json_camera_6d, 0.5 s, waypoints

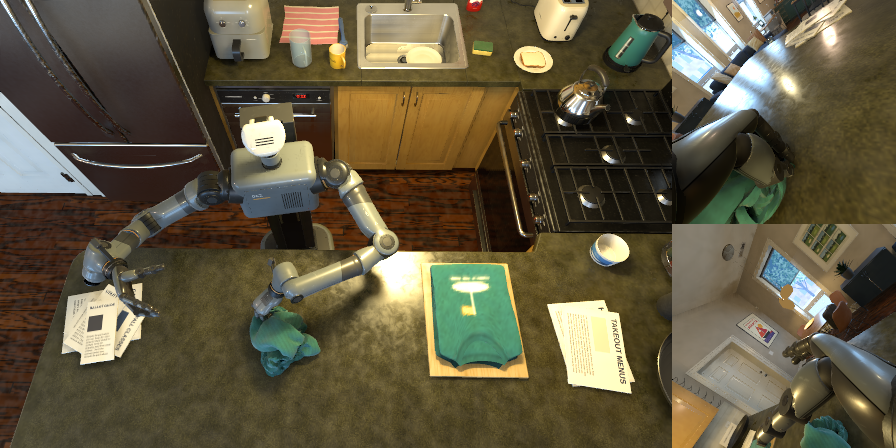R -483 172 1084, 100 -1 -5, -2 89 -46, 96, tips 17 -13 122, 29 106 123, 6 107 125, -18 107 121. L -252 304 1464, 1 46 89, 77 -57 29, 2, tips 15 -35 124, 24 -50 125, 6 -56 124, -13 -50 119. Base. Camera 1459, -1 -46 -89
{"right": {"position": [-0.483, 0.172, 1.084], "rotation": [-0.047, -0.462, -0.885, -0.019, 0.887, -0.462], "gripper": 0.096, "thumb": [0.017, -0.013, 0.122], "index": [0.029, 0.106, 0.123], "middle": [0.006, 0.107, 0.125], "ring": [-0.018, 0.107, 0.121]}, "left": {"position": [-0.252, 0.304, 1.464], "rotation": [-0.636, -0.682, 0.361, 0.771, -0.568, 0.287], "gripper": 0.002, "thumb": [0.015, -0.035, 0.124], "index": [0.024, -0.050, 0.125], "middle": [0.006, -0.056, 0.124], "ring": [-0.013, -0.050, 0.119]}, "base": [0.000, 0.000, 0.000]}

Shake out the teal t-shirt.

{"right": {"position": [-0.483, 0.173, 1.083], "rotation": [-0.047, -0.461, -0.886, -0.019, 0.887, -0.461], "gripper": 0.096, "thumb": [0.017, -0.013, 0.122], "index": [0.029, 0.106, 0.124], "middle": [0.006, 0.107, 0.125], "ring": [-0.018, 0.107, 0.121]}, "left": {"position": [-0.252, 0.288, 1.427], "rotation": [-0.643, -0.676, 0.360, 0.766, -0.580, 0.279], "gripper": 0.000, "thumb": [0.023, -0.076, 0.101], "index": [0.022, -0.025, 0.111], "middle": [0.006, -0.047, 0.119], "ring": [-0.013, -0.048, 0.118]}, "base": [0.000, 0.000, 0.000]}
